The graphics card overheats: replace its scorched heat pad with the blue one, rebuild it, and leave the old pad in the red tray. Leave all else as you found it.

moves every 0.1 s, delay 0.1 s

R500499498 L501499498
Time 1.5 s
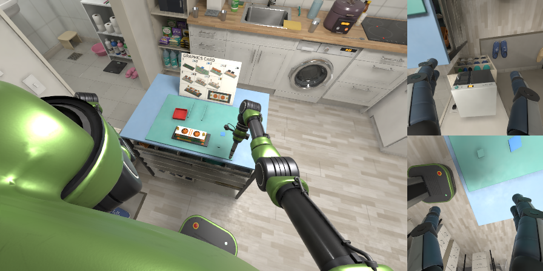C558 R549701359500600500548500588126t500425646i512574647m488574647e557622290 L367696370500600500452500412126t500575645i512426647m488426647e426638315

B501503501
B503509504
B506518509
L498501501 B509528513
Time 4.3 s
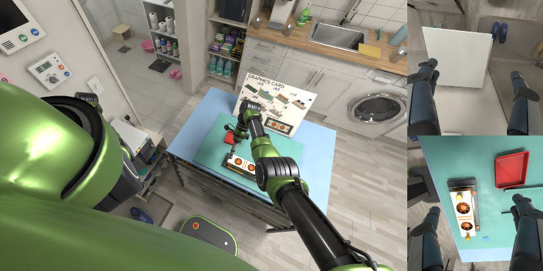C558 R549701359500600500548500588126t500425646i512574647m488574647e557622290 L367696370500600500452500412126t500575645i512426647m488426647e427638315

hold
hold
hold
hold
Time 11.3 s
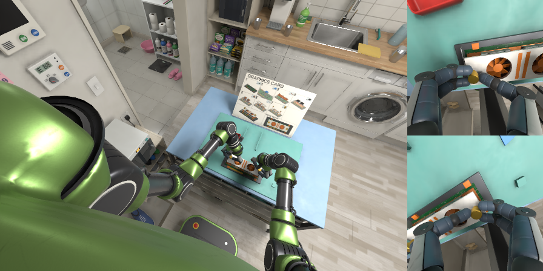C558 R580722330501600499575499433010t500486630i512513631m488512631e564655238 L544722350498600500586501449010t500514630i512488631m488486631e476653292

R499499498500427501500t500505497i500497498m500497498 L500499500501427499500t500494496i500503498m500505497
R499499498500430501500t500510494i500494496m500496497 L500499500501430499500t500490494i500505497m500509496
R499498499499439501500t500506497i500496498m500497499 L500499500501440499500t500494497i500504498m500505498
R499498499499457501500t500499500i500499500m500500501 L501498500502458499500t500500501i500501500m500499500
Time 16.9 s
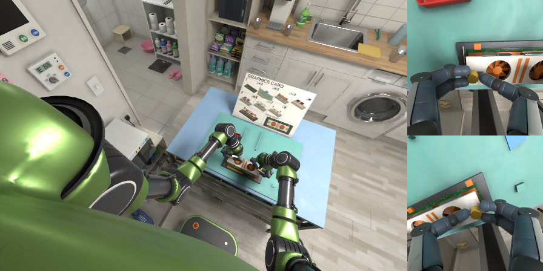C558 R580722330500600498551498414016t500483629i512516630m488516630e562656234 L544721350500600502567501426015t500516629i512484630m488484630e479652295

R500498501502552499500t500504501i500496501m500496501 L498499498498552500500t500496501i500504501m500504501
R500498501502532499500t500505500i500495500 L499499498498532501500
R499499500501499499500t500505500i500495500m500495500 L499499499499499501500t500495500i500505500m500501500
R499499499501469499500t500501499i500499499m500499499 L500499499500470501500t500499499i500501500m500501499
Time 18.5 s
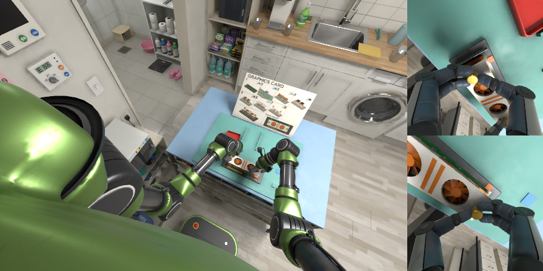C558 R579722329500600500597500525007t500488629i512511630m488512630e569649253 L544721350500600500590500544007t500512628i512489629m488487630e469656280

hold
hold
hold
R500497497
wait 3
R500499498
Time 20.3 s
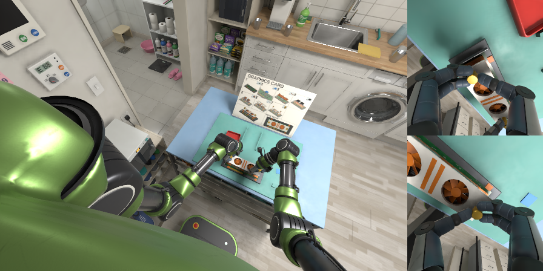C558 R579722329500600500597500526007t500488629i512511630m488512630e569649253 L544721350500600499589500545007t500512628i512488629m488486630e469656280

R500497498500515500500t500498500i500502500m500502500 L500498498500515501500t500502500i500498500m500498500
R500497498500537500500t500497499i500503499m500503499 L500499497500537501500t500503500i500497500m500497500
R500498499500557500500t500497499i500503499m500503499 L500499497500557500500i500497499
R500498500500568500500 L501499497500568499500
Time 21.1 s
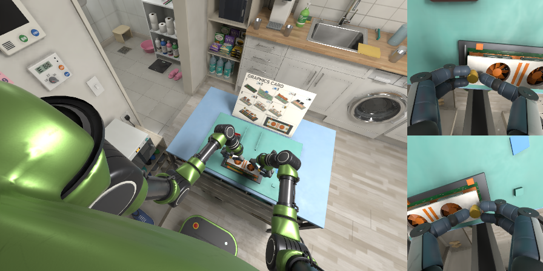C558 R580721330500600498560498420016t500483629i512516630m488516630e563655236 L544721350500600501574501433015t500516628i512484630m488483631e478653294

R501498501503561500500t500499501i500496501m500496501 L499499498499561500500t500497501i500504501m500505500
R500498501503543499500 L499499498499543501500
R499498500502517499500i500495501m500496501 L499499498499516501500i500504501m500505500
R498499499501484499500i500495500m500499500 L500499499499483501500i500505500m500499500
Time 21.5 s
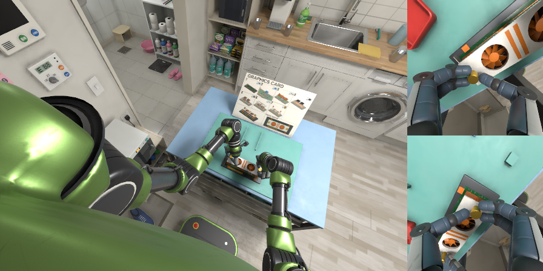C558 R580721330500600500508500400014t500482629i512512631m488514631e559656229 L544721349500600500528500404011t500514629i512487631m488486631e484649300

R498500499500457500500i500494499m500500499 L500499500500457501500t500498499i500502499m500503498
R498500499500439500500t500502499i500498499m500498499 L500500500500439501500t500494496i500504497m500506496
R498499500501430501500t500506497i500497497m500495498 L500500500500431500500t500491494i500505496m500510495
R498498499501426501500t500510494i500494495m500493496 L500499500500426499500
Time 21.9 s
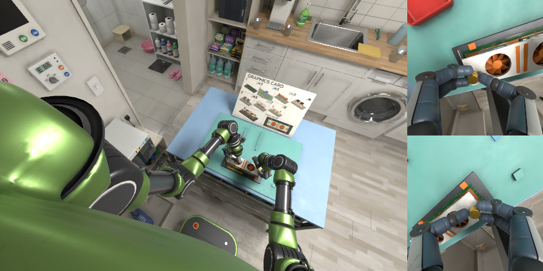C558 R580721330501600499563498423011t500483629i512510631m488512630e562655235 L544721350499600500577501436008t500512628i512489630m488486630e478652294

R498498499500425501500i500493495m500493496 L500499500501424499500t500492495i500506497
R498497498500427501500t500509495i500492496m500494497 L500498500501426499500m500509496
R498497498500431501500t500508496 L500498500501430499500i500505498
R498497497499445501500t500503498i500496498m500498499 L500498500502444499500t500496498i500502499m500504498
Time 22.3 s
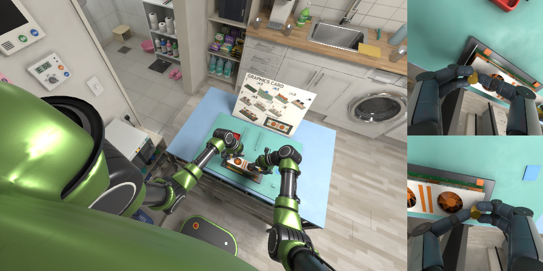C558 R580721329501600501600499498007t500485628i512510630m488509629e567651248 L544721350498600499598502517007t500512628i512489629m488487630e470656283

R498497497499464501500t500499500i500500499m500501500 L501498500502463498500t500501500i500499500m500499500
R498497498499494501500t500498500i500501500m500502500 L501498499502493499500t500502500i500498500m500498500
R499498499500525500500t500497500i500502499m500502499 L500498498501524499500t500503500i500497500m500498500
R499499500500550500500i500500499m500501499 L500499497500549500500t500503500m500498500
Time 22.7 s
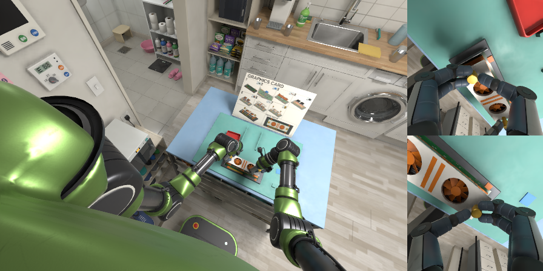C558 R579721329500600500598500518012t500484628i512513631m488512630e568650251 L544721350499600499593501536011t500514628i512487630m488484631e469656280

R500499500500565500500t500499500 L500499497500564500500
R500499500500572500500t500501500 L501499497500571499500m500499500
R500499500501576500500t500502500 L501498498500574498500
R500499501501576500500 L500498499499574499500m500501500
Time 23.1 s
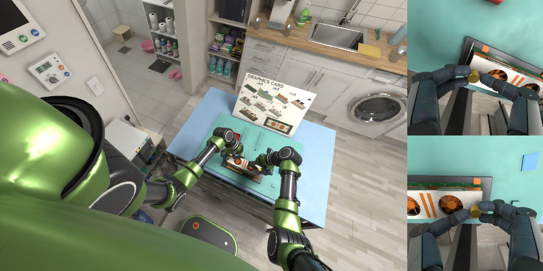C558 R580721330501600498582499443013t500483628i512513630m488513629e564654240 L544721350499600501591501459015t500516628i512485630m488483631e475654289

R501499501502573500500 L499498499499572499500i500500499
R501498501502568500500t500498501i500497500m500498501 L498498498499567500500t500498501i500499500m500503500
R501498501503551500500i500495500m500497501 L499499498499550500500t500497502i500499501m500505500
R500498501503530499500t500498501m500499501 L499499498499529501500t500497501m500505500
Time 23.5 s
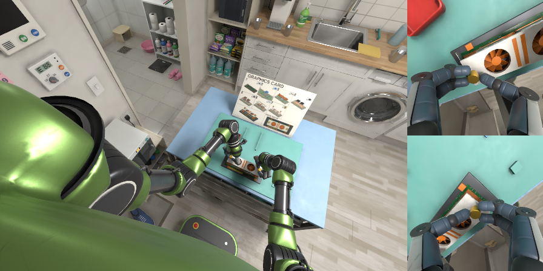C558 R580721330500600498517498401012t500482629i512511630m488512630e560656230 L544721349501600500536500407013t500515629i512484630m488485631e483649299

R499499500502496499500i500495500m500502501 L500499499500496501500t500496501m500500499
R498499499501467500500t500501500i500499499m500498499 L500499500500467501500t500497500m500500499
R498499499500445500500t500506497i500497497m500495497 L501500501500445501500t500497498i500503499m500504498
R498499500500434500500t500509495i500494496m500492496 L501500501500433500500t500494495i500506497m500508496
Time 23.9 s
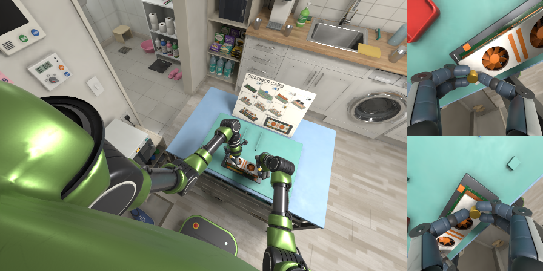C558 R580721330501600499539499408011t500482629i512510630m488511630e561656232 L544721349499600500556500417011t500512630i512484631m488485631e481651297

R498499500501428501500t500509495i500493496 L501500501500427500500m500509496
R497498499501425501500t500509496m500494498 L500499501501425499500t500493495i500505497
R498498498501426501500i500493497 L500498501501427499500t500492495m500508497
R498498497500429501500 L499498501501430499500i500504498
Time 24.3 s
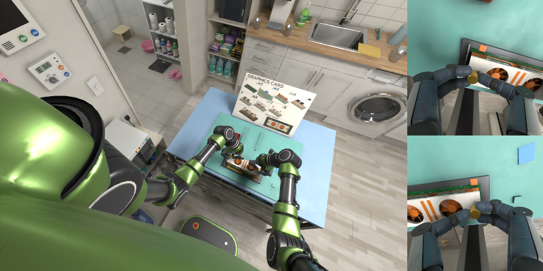C558 R580721330501600501595499470007t500485628i512509630m488509629e566653243 L544721350498600500599502489008t500511628i512487629m488487630e472655286

R498498497499438501500t500505497i500495497m500496498 L499498501501438499500t500495497i500503499m500505498
R498498497499456501500t500501499i500499499m500499499 L500498500501456499500t500499500i500501500m500501500
R498498497499481501500t500499500i500501500m500501500 L500498499501481499500t500501500i500499500m500499500
R498498498499513500500t500497500i500502500m500502500 L500499498501513499500t500503500i500497500m500498500
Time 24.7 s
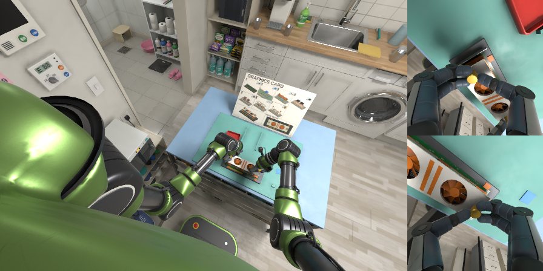C558 R579721329500600501596500526009t500485628i512511631m488511630e568649253 L544721350500600499589501545009t500512629i512486630m488485631e469656280

R499499499500540500500m500502499 L500499497501540500500m500498499
R500500500500560500500m500501499 L500499497500559500500
R500500500500570500500t500501500i500500499 L500499497500569499500t500501500
R500499500500575500500 L500499498499574499500i500501500
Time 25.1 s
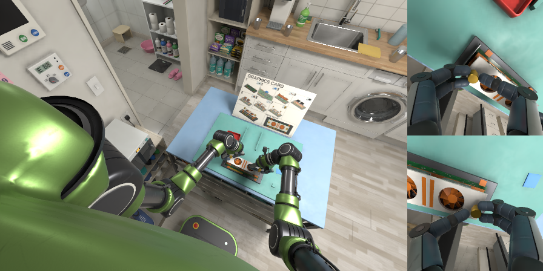C558 R580721330501600499596499470013t500482628i512512630m488513629e566653244 L544721350499600501599501489014t500515629i512484629m488484630e472655285

R500499500501577500500 L499499498499575499500
R500498501502575500500 L499498498499573499500t500502500i500501500
R500498501502571499500t500501499 L498498498499570500500i500500501
R501498501503558500500t500499501i500501500m500497501 L499498497498558500500t500496501i500504501m500504501
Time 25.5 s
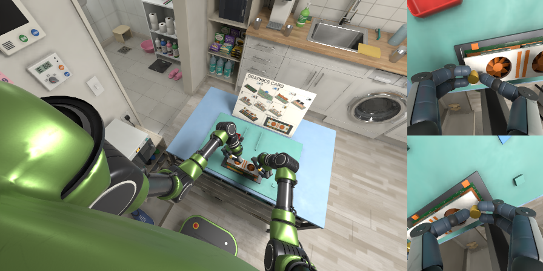C558 R580721330500600497539498408012t500483628i512512630m488513629e561656232 L544721350500600502556501417015t500516629i512485630m488484630e480651296

R500498502503539500500 L499499497498539501500t500496501
R500498501502510500500i500501501m500496501 L500499498499509501500m500504501
R499498500501478499500t500501500i500499500m500500499 L500500499500477501500t500500499i500501500m500501500
R499499499501454499500t500505497i500496498m500497497 L500500500500453501500t500496497i500503498m500503497
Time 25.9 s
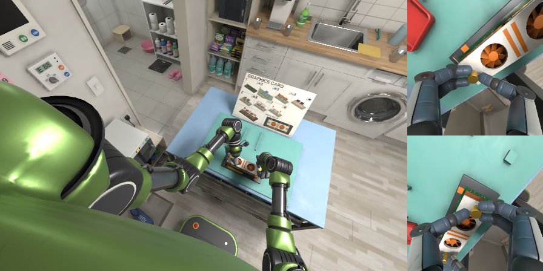C558 R580721330500600499517499401013t500482629i512513630m488512631e560656230 L544721349500600501536501407010t500513630i512487631m488485632e483649300

R498499499501437500500t500509495i500493497m500495496 L500500500500437500500t500493495i500505497m500507496
R498499499501429501500t500509495i500493497m500494497 L500499500500430500500t500490494i500507496m500509495
R498498499500425501500t500508496 L500499500500426499500i500506497m500508496
R498498498500425501500t500508496i500494498m500494498 L500499500500425499500
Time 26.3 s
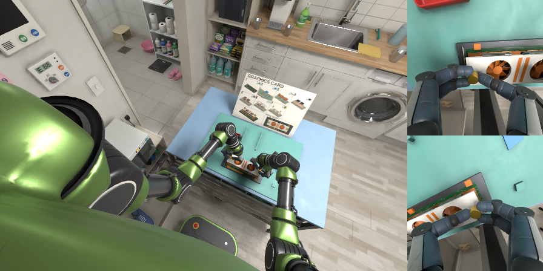C558 R580721330502600499581498442008t500485628i512510629m488510629e564655239 L544721350498600500591501459007t500512628i512489629m488486630e475654290

R498498498500428502500 L500499500501427499500
R498498497500432502500t500507497m500495498 L500498500501432499500t500493496i500504498m500507497
R498498497499448502500t500503499i500498499m500498499 L500498500502448498500t500497498i500502499m500503499
R498498497499469501500t500499500i500501500m500501500 L501498500502468498500t500501500i500499500m500499500
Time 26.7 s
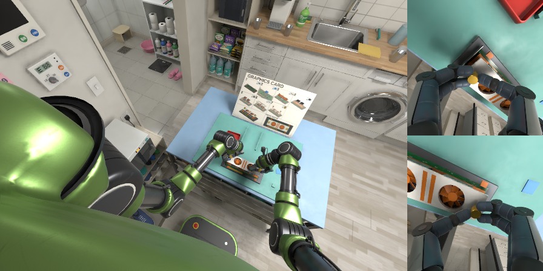C558 R580721329500600501598499518008t500486628i512511630m488510630e568650251 L544721350499600499593501536007t500512628i512489629m488486630e469656281

R499498498499501500500t500498500i500502500m500502500 L500498498501500499500t500502500i500498500m500498500
R499499499500531500500t500497499m500502499 L500499497501530500500t500503500i500497500m500497500
R500499500500554500500t500498500m500501499 L500499497500553500500t500503500
R500499500500567500500t500499500i500500499 L501499497500566500500
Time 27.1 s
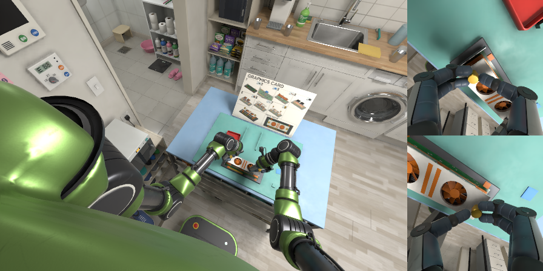C558 R580721329501600500600499498013t500483628i512513630m488513629e568651249 L544721350499600500599501517013t500515628i512486630m488483630e470656282

R500499500501573500500t500501500 L501498498500572499500i500499500m500501500
R500499501501576500500 L501498498500575499500m500501500
R500499501502576500500 L500498499499574499500
R500498501502573500500t500502500 L499499498499571499500
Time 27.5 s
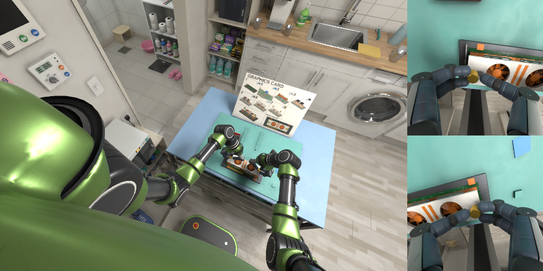C558 R580721330501600498564498423013t500483628i512513629m488513629e563655236 L544721349499600501577501436015t500516628i512485630m488484630e477653293

R501498501503565500500t500498501i500497501m500497501 L498499498499564500500t500496501i500499500m500505500
R500498502503547500500 L498499498499546500500i500499501
R500498501503524500500t500498501i500496501m500497501 L499498498499523501500m500505500
R499498500502490500500i500496501m500502501 L500499499499490501500t500501500m500501499
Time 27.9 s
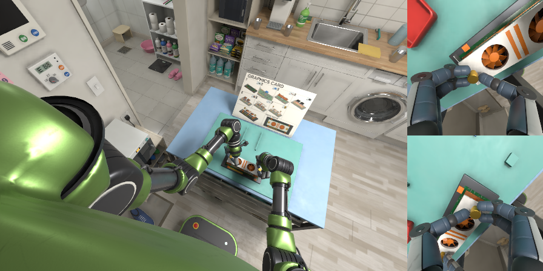C558 R580721330500600499509499400013t500482629i512511631m488512631e560656230 L544721349501600500528500404011t500513630i512484630m488486631e484649300

R498499499501463500500t500502499i500499499m500498499 L501499500500462501500t500497498i500503499m500504498
R498499500500442500500t500506497i500497497m500495497 L501500501500442501500t500493495i500506497m500507496
R498499500500432500500t500510495i500494496m500492496 L501499501500432500500t500490494i500508496m500509495
R498498500501427501500 L501499501500427500500i500506497
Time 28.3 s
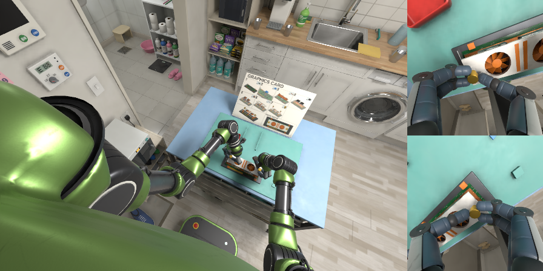C558 R580721330501600499560498420009t500484628i512510630m488510629e562656235 L544721349499600500575501433008t500512628i512487629m488486631e478652294

R498498499501425501500t500508496i500492496m500494497 L500499501501425499500m500509496
R498498498501427501500 L500499501501427499500
R498498497500430501500i500492496 L499498501501430499500
R498498497499442501500 L500498500501443499500
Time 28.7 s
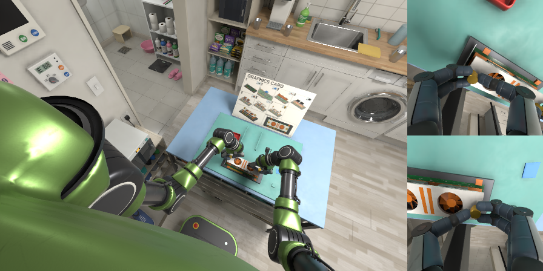C558 R580721330501600501600499494007t500485628i512510630m488509629e567652247 L544721350498600499599502514007t500511628i512488629m488487630e470656283

R498498497499464501500 L500498500501464498500
hold
hold
hold
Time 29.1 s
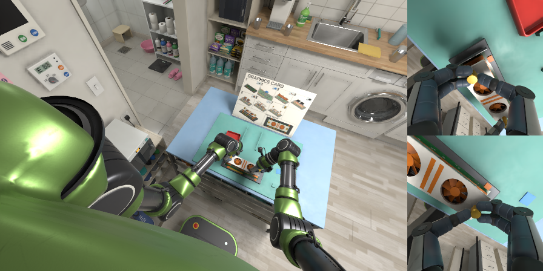C558 R580721329500600500597500525007t500486628i512510630m488509629e568649252 L544721350500600500590500544007t500511628i512488629m488487631e468656280

R498498498
R499499499500500500500
hold
hold
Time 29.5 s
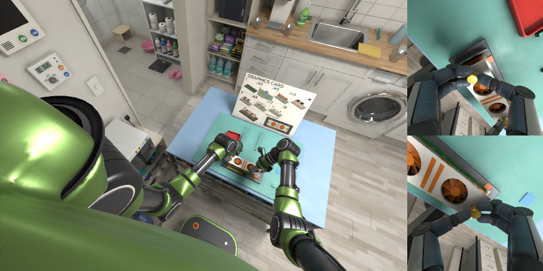C558 R580721329500600500597500526007t500486628i512510630m488509629e569649253 L544721350500600500590500544007t500511628i512487629m488487631e468656280

hold
R499499499500500500500
hold
hold
hold
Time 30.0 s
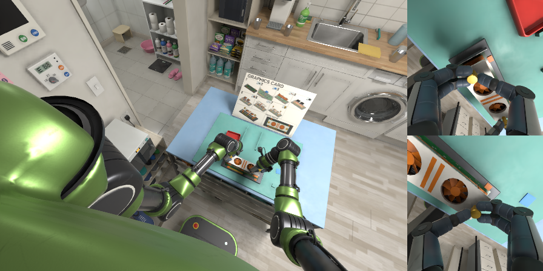C558 R580721329499600500596501527007t500486628i512510630m488509629e569649254 L544721350500600500590500544007t500511628i512487629m488487631e469656280

hold
R499498498500498499500t500503499i500496498m500497499 L500498499500497500500t500496498i500503499m500505498
R498498497500499499500t500499500i500499500m500499500 Lt500499500i500501500m500501500
R498498498500516499500t500499500i500501500m500501500 L500499498500515501500t500502500i500499500m500499500
R498499498500538499500t500497500i500502500m500503500 L500499497500537501500t500503500i500497500m500498500
R499499499500558500500i500502499m500502499 L500499497500557500500t500503499m500497499
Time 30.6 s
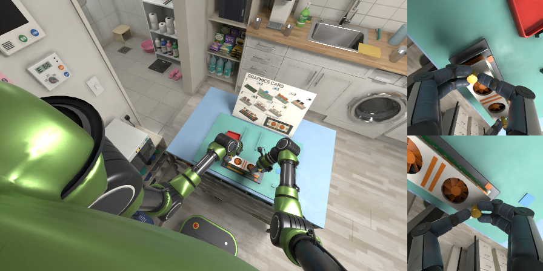C558 R580721329500600500598500519010t500484628i512512631m488511631e568650251 L544721350500600499593501537010t500513629i512486630m488486631e469656281

R499499500501569500500 L500499497500567499500
R500499500501574500500t500501499 L500499498500573499500i500499500
R500499500501576500500 L499499498500575499500t500501500
R500499501501575500500t500502500 L499499498499574499500
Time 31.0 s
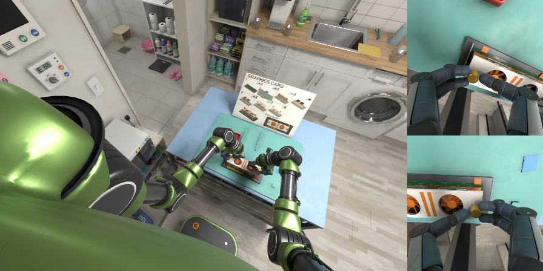C558 R580721330501600498583499445013t500483628i512514630m488513630e564655238 L544721350499600501592501461015t500515628i512484630m488483630e476654291

R500499501502572500500t500502500 L498499498498570500500t500502501
R501498502503562499500t500498502i500496500m500496501 L498498498498561500500t500497502i500504501m500505500
R501498501503543499500 L499498498499542500500
R500498500502517500500i500496500m500499501 L499499498499516501500t500496501i500504501
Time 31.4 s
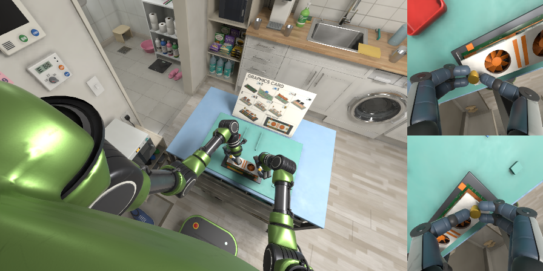C558 R580721330500600498518498402012t500483629i512512630m488512630e560656230 L544721349501600501537500407013t500515629i512485630m488484630e484649300

R499498500501484500500i500498500m500501499 L500500499500484501500t500501500i500505500m500499500
R498499500501458500500t500504498i500498499m500497498 L500500499500458501500t500499499i500500499m500501499
R498499499501440500500t500508496i500496497m500494497 L500500500500440500500t500495497i500502498m500504498
R498499499501431500500t500511494i500493496m500492496 L500500500500430500500t500491495i500504498m500508497
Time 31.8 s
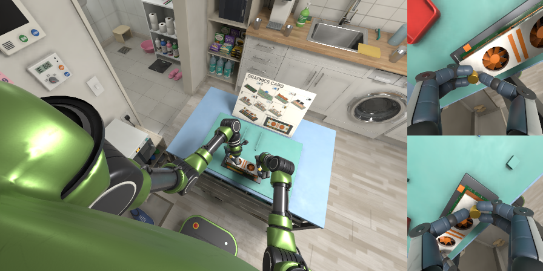C558 R580721330500600499537499407011t500483629i512511631m488511630e561656233 L544721350500600501554501416011t500514630i512488630m488485631e480651296

R498498499501426501500t500509495 L500499500500426500500t500489493i500506497m500510495
R498498498500425501500i500493496m500494497 L500499500500424499500t500490494
R498498498500427501500 L500499500501427499500m500509496
R498498497500431501500 L499499500501430499500t500492495m500508496
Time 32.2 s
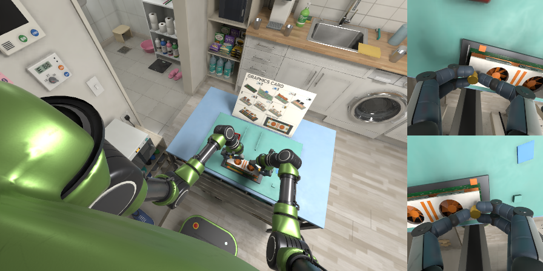C558 R580721329501600500595499468007t500485628i512510630m488509629e566653245 L544721350498600499599502487007t500511628i512490629m488486630e472655285

R498498497499445501500t500504499i500497499m500497499 L500498500502444498500t500496498i500502499m500504498
R498497497499464501500t500499500i500500501m500501500 L500498499502463498500t500501500i500500501m500500501
R498498498499494501500t500498500i500501500m500502500 L501498498502494499500t500502500i500498500m500499500
R498499499500525500500t500496499i500502499m500502499 L500499497501525500500t500503500i500497500m500498500
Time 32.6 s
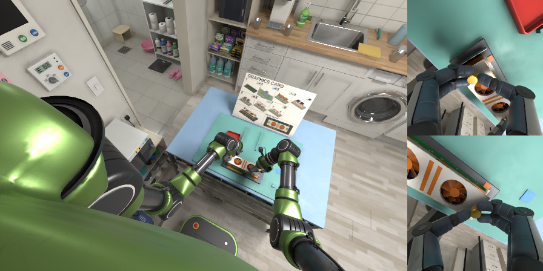C558 R580721329500600500596500527010t500485628i512512631m488510630e568649252 L544721350500600499589501545009t500512629i512489630m488485631e469656280

R499500499500550500500t500497500m500501499 L500499497500549500500t500503499i500497499m500497499
R500499500500565500500t500499500 L500499497500564500500t500502500
R500499500500572500500t500502500 L501499497500571499500i500498500m500499500
R500499500501576500500 L501498498500574499500m500501500
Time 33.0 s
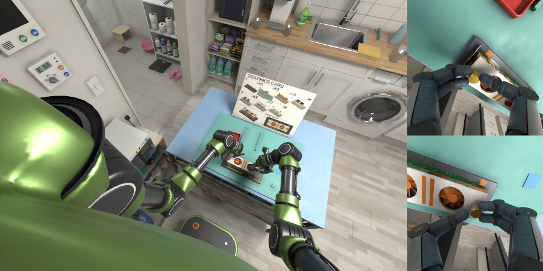C558 R580721330501600499596499472014t500482628i512514630m488512630e566653243 L544721350498600500600502491015t500516628i512486629m488482630e473655286

R500499501501576500500 L500498498499574499500
R501499501502573500500 L499498498499572499500
R501498501502568500500t500498502i500498501m500498501 L499499498499567500500t500498501i500502501m500503500
R501498501503551499500i500496501m500496501 L499499498499550500500t500496501i500499501m500504500
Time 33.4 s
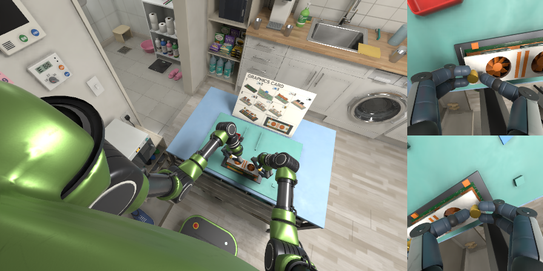C558 R580721330500600498541498409013t500483628i512513630m488512629e561656232 L544721349500600501557501418015t500516629i512485630m488484630e481651297

R500498501503530499500 L499498499499529501500m500505501
R499498500502496499500i500495500m500501500 L499499499499496501500t500495500m500499500
R498499500501467500500t500501499i500499499m500498499 L500499500500467501500t500499499i500501500m500501499
R498499500500445500500t500505497i500497497m500496497 L501500501500445501500t500495496i500505498m500504497
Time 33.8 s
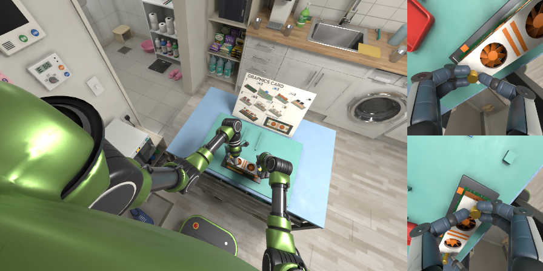C558 R580721330500600499515499401012t500482630i512510631m488512631e560656230 L544721349500600500534500406011t500512630i512484631m488485631e483650299

R498499500500434501500t500509495i500494496m500493496 L501500502500433500500t500493494i500508497m500508496
R498498500501428501500t500510495i500493496m500493496 L501499501500427500500t500493496i500506498
R498498499501425501500i500493496 L500499501501425499500t500493496i500504498
R498498498501426501500i500492496m500494497 L500498501501427499500t500492495i500504498m500507496
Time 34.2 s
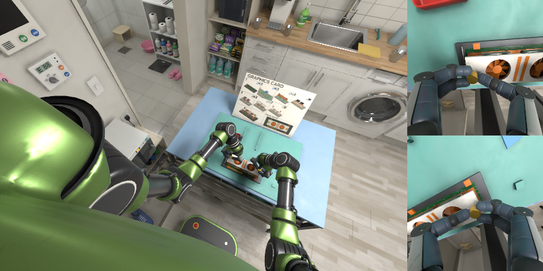C558 R580721330501600499580499440008t500485628i512510630m488509629e565654240 L544721350498600500591502458008t500511628i512487630m488486630e474654289

R498498498500429501500 L499498501501430499500
R498498497499438501500t500505498i500495498m500496499 L499498501501438498500t500495497i500503499m500505498
R498497497499456501500t500501500i500499500m500499500 L500498500501456498500t500499500i500501500m500501500
R498497497499480501500t500499500i500501500m500501500 L500498499501481499500t500501500i500499500m500499500
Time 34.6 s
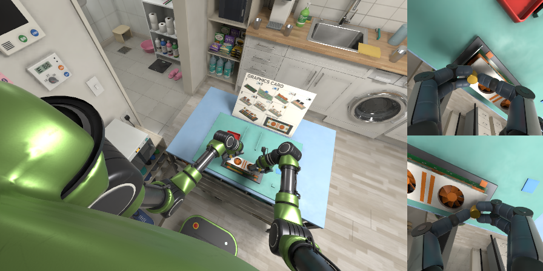C558 R580721329501600501599499516008t500485628i512510630m488509630e568650252 L544721350499600499593501536008t500511628i512487630m488486630e469656280

R498498498499513500500t500497499i500502499m500502499 L500499498501513500500t500503500i500497500m500498500
R498499499500540500500t500497500i500501499m500502499 L500499497500540500500t500503500m500497500
R499500500500560500500t500498500m500501499 L500499497500559500500
R500499500500570500500t500501500 L500499497500569499500m500498500
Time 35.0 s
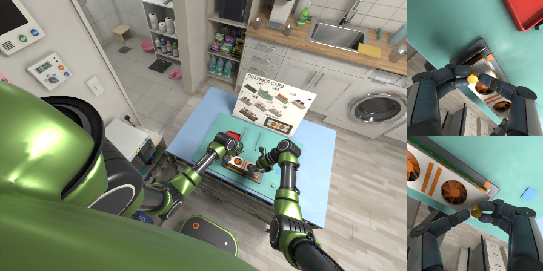C558 R579721329500600500600500501014t500482628i512513631m488512630e567652247 L544721350499600500598501519013t500514629i512485630m488483630e470656283

R500499500500575500500t500502500i500500499m500500499 L500499497500574499500m500501500
R500499501501577500500 L499499498499575499500t500501500
R500499501502575500500 L499498498499573500500t500502500
R501499501502571499500 L499498498498570500500
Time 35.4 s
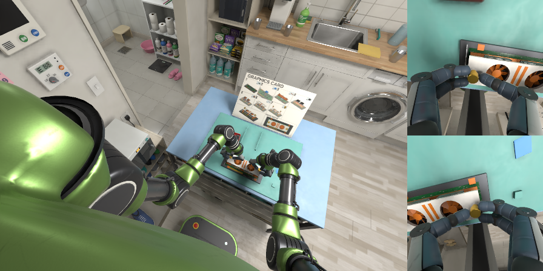C558 R580721330500600498566498425012t500483628i512513630m488512629e562655235 L544721350500600502579501438014t500515629i512484630m488483630e478652294

R501498501503559499500t500498501i500496501m500497501 L499498497498558500500t500496501i500504501m500505500
R500498501503540500500 L499499497498539500500t500496501
R499498500503510500500m500501501 L499499498499509501500t500496500m500505500
R499499499501478500500i500501500m500500501 L500500499500477501500t500500499i500505500m500499500
